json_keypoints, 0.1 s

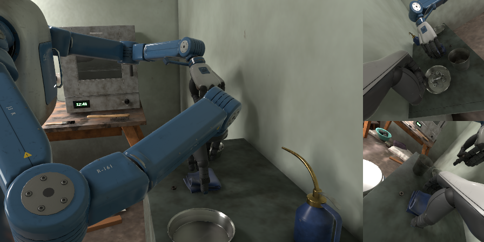R 609 -230 35, -1 1 -100, 1 100 1, 116, tips 22 -2 177, 29 135 178, 6 135 178, -18 136 173, -40 137 151. L 690 27 146, 1 -6 -100, -20 98 -6, 0, tips 30 -62 114, 25 -67 176, 8 -62 105, -14 -57 94, -32 -55 85. Camera 406 -1038 471, 18 94 -30, 98 -19 -2
{"right": {"points": [610.1, -230.9, 155.3, 608.6, -297.3, 34.5, 610.4, -161.7, 36.0], "thumb": [21.7, -1.6, 177.0], "index": [29.4, 135.4, 178.1], "middle": [5.8, 135.2, 177.7], "ring": [-17.6, 136.2, 172.7], "little": [-39.8, 137.4, 150.6]}, "left": {"points": [688.9, 34.2, 265.8, 688.3, 36.9, 145.4, 692.4, 17.3, 146.6], "thumb": [30.0, -62.3, 114.0], "index": [24.6, -66.6, 176.4], "middle": [8.3, -61.6, 105.5], "ring": [-14.0, -57.0, 93.8], "little": [-31.8, -54.9, 84.9]}}

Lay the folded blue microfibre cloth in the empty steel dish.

{"right": {"points": [609.2, -230.9, 141.6, 608.0, -297.0, 20.8, 609.8, -162.0, 22.4], "thumb": [21.7, -1.7, 176.5], "index": [29.5, 135.3, 178.1], "middle": [5.7, 134.7, 177.6], "ring": [-17.7, 135.6, 172.6], "little": [-39.8, 136.3, 150.9]}, "left": {"points": [689.2, 34.3, 265.6, 688.6, 36.9, 145.2, 692.7, 17.4, 146.4], "thumb": [30.0, -62.5, 114.0], "index": [24.2, -68.2, 177.3], "middle": [8.3, -61.6, 105.4], "ring": [-13.7, -56.6, 94.0], "little": [-31.3, -55.6, 85.2]}}
